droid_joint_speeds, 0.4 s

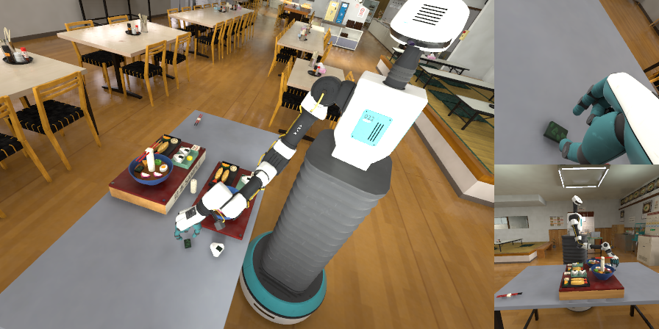R joints 11 13 78 -12 -61 44, 494 -392 820, 0 0 -100, 77 -64 0, 22, tips 15 21 124, 15 72 125, 7 44 75, -10 40 66, -21 39 60. Torso joints 439. Base. Camera 856 -74 1602, -71 -29 -64, -50 85 17

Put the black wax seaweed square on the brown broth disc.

[0.02, -0.03, -0.27, -0.07, 0.24, 0.07, 0.77, 0.000, 0.000, 0.000, 0.000, 0.000, 0.000, 0.000, 0.000, 0.000, 0.000, 0.000, 0.000, 0.000, 0.000, 0.000, 0.000, 0.000, 0.000, 0.000]
